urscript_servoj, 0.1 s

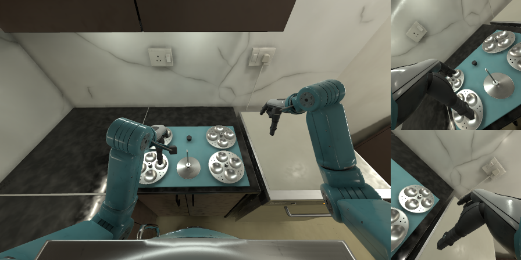R joints 33 31 -9 113 29 -100 19, 500 -298 263, 0 0 -100, 100 0 0, 72, tips 15 -12 123, 15 105 124, 6 44 75. L joints 18 0 -25 135 -9 -115 19, 391 123 234, 0 0 -100, -100 0 0, 96, tips 15 12 123, 21 -106 124, 4 -106 125. Torso joints 440. Base. Head 0 48. Camera 110 0 645, 67 0 -74, 0 -100 0
servoj([0.5796, 0.5330, -0.1502, 1.9767, 0.5114, -1.7394, 0.3290]) # right
rq_move(64) # right
set_thumb([0.015, -0.012, 0.123]) # right
set_index([0.015, 0.105, 0.124]) # right
set_middle([0.006, 0.044, 0.075]) # right
servoj([0.3173, 0.0034, -0.4304, 2.3501, -0.1651, -2.0013, 0.3355]) # left
rq_move(0) # left
set_thumb([0.015, 0.012, 0.123]) # left
set_index([0.021, -0.106, 0.124]) # left
set_middle([0.004, -0.106, 0.125]) # left
set_torso([0.440])
set_base([0.000, 0.000, 0.0000])
set_head([-0.0002, 0.8374])

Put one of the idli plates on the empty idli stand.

set_index([0.015, 0.106, 0.124]) # right
set_middle([0.006, 0.044, 0.074]) # right
rq_move(6) # left
set_index([0.019, -0.106, 0.124]) # left
set_middle([0.004, -0.080, 0.121]) # left
